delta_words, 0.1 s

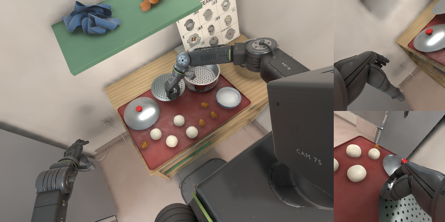R -52 699 438, 10 97 -21, -91 0 -41, 13, tips 14 21 105, 13 57 105, 6 36 60, -9 34 54, -18 33 49. L -389 586 128, -3 100 8, 41 9 -91, 81, tips 13 10 103, 18 -89 104, 3 -90 105, -11 -90 102, -24 -88 86. Base. Camera 793, -11 89 45, 99 13 0

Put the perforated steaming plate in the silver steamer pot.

R right 10 up 49 away 3 cw 6 close 1t498500500i500498500m500500500r500500500l501500500 L right 0 tipaway 0 B500500500
